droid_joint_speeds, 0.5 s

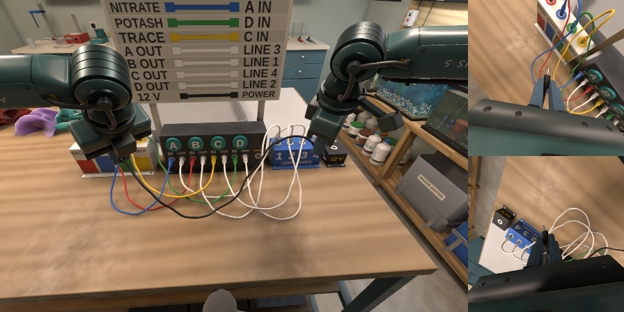R joints 124 46 -114 110 -84 81 9, 471 -213 1033, 26 -10 -96, -75 60 -26, 11. L joints 115 42 -103 117 -100 97 -67, 462 214 1034, 37 33 -87, 67 -75 0, 11. Torso joints 361. Base. Camera 115 -5 1300, 78 -4 -62, -6 -100 0

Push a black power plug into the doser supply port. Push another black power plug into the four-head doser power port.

[0.00, 0.00, 0.00, 0.00, 0.00, 0.00, 0.00, 1.00, 0.00, 0.00, 0.00, 0.00, 0.00, 0.00, 0.00, 1.00, 0.000, 0.000, -0.070, 0.000]
